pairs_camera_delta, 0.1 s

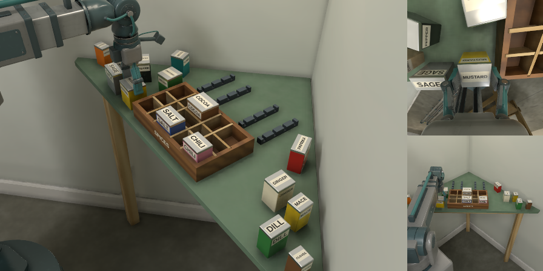R -201 -146 1138, 0 75 66, 54 56 -63, 59. Camera 711, 0 -75 -66

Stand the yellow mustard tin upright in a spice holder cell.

position x=+0 y=-2 z=-1 grip=-10
